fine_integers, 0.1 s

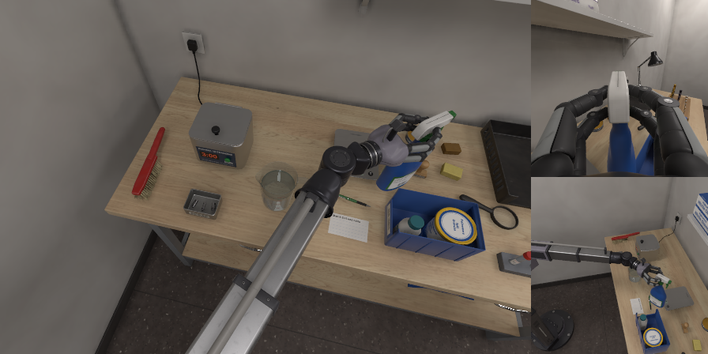R 372 -997 387, -13 -99 -1, -99 13 0, 17, tips 19 -17 145, 18 15 146, -18 20 146, -18 -21 146. Camera 200 -444 897, 44 -28 -85, -53 -85 1
37186,-99700,38688,11198,-12717,11144,1687,1866,-1739,14517,1842,1548,14626,-1842,2003,14628,-1842,-2116,14631

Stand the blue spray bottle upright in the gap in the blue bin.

34843,-100673,38793,9903,-13414,9871,229,1903,1162,12916,1842,-3199,11110,-1842,-2882,11334,-1842,2985,11034
